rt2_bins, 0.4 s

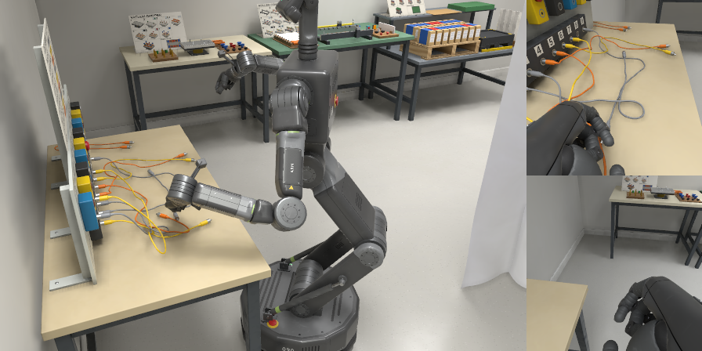R 443 -327 237, 51 23 -83, 42 -91 1, 12, tips 18 28 107, 18 66 108, 6 44 74, -10 40 66, -21 39 59. L 305 345 89, -23 -51 -83, -92 40 0, 12, tips 17 -28 106, 18 -67 108, 6 -43 74, -10 -40 66, -21 -39 60. Base. Camera -227 1499 880, 22 -85 -48, -97 -24 -2

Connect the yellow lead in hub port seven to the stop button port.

0 129 128 128 128 128 128 224 128 128 128 128 128 128 128 128 128 128 128 128 128 128 128 123 126 89 129 128 89 223 128 128 128 128 128 128 128 128 128 128 128 128 128 128 128 128 128 128
